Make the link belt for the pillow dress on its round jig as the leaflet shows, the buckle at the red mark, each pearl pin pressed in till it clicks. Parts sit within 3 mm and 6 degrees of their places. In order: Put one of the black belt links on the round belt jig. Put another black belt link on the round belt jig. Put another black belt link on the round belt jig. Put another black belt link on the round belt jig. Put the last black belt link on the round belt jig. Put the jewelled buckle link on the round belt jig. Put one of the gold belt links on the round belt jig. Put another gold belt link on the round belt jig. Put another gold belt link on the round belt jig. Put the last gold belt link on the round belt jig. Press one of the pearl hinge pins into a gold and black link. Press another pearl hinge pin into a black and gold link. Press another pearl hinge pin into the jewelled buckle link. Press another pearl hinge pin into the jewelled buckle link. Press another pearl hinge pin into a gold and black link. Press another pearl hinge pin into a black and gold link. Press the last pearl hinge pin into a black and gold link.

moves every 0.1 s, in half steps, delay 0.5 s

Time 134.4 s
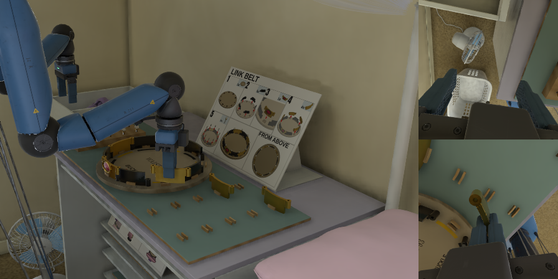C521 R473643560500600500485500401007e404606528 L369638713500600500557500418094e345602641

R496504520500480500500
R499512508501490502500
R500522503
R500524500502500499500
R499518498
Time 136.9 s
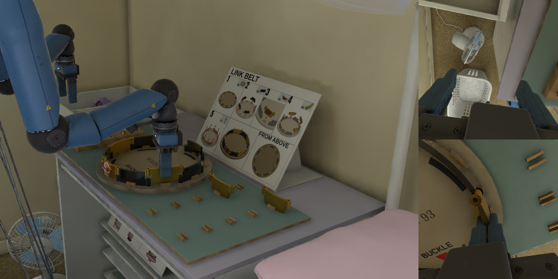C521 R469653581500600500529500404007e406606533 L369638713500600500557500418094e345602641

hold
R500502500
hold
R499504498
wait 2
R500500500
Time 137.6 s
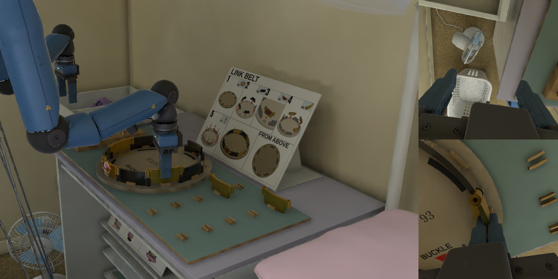C521 R469654581500600500529500404007e406606533 L369638713500600500557500418094e345602641

R500502500
hold
R500502500
R500502500
R500502500
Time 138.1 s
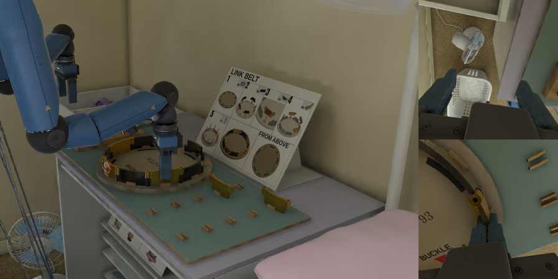C521 R469655581500600501529500404007e406606533 L369638713500600500557500418094e345602641

R500502500
R500504500
hold
R500502500
hold
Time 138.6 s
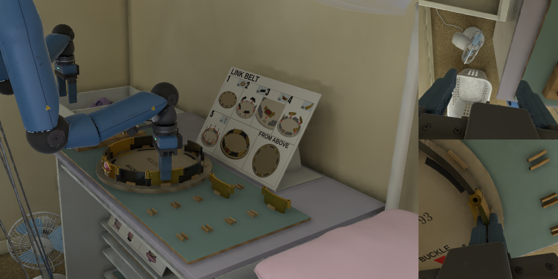C521 R469656581500600500529500404007e406606533 L369638713500600500557500418094e345602641

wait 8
R500504500
hold
hold
hold
R497502500
hold
hold
hold
R500500500
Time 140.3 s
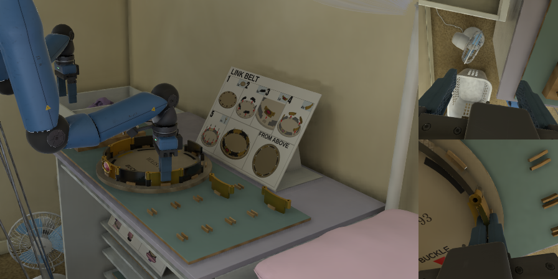C521 R469656581500600500529500404007e406606533 L369638713500600500557500418094e345602641

hold
hold
hold
R500500500500500500523
hold
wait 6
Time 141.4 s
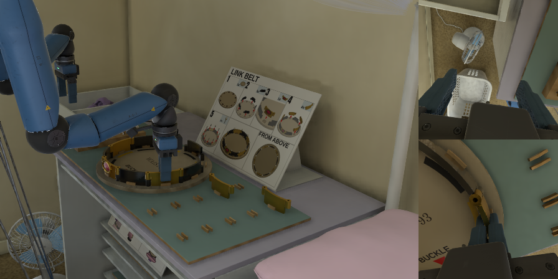C521 R468656581500600500529500404015e406606533 L369638713500600500557500418094e345602641

R500490500
R499482498
R500472500
R502466499500502500500
R504468499500508500500
R509478498500516500500
R516484497500526500500
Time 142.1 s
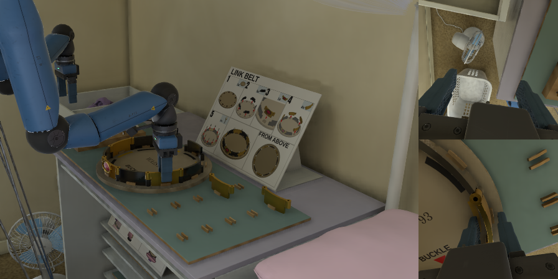C521 R469655581500600500529500404030e406606533 L369638713500600500557500418094e345602641

R524486498500532500500
R533490496498536501500
R542496493498536501500
R544500494500536500500
R544500494502536499500
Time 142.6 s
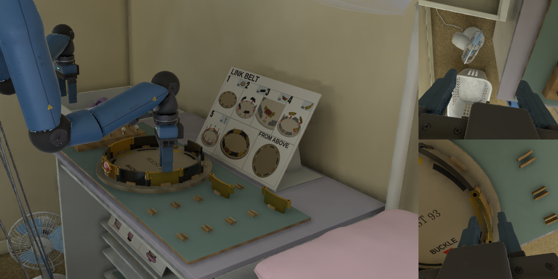C521 R470648581500600501520501402030e407606534 L369638713500600500557500418094e345602641

R543500492500536500500
R544498494500536500500
R546498495499536498500
R544498494499536498500
R544500494500536500500
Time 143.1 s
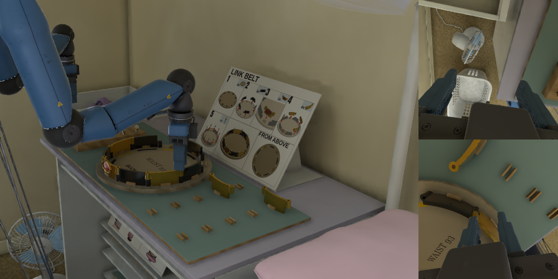C521 R480646580500600500486500401030e414604537 L369638713500600500557500418094e345602641

R544500494500536500500
R544504494502536499500
R542508493502536499500
R536512496500536500500
R529516497499536498500
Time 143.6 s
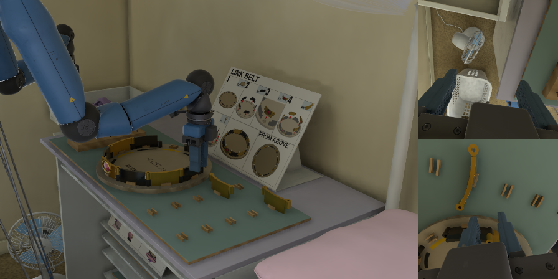C521 R493646578500600500453500412030e423601540 L369638713500600500557500418094e345602641

R519514497499528498500
R510510497500520500500
R504506499
hold
R500500500
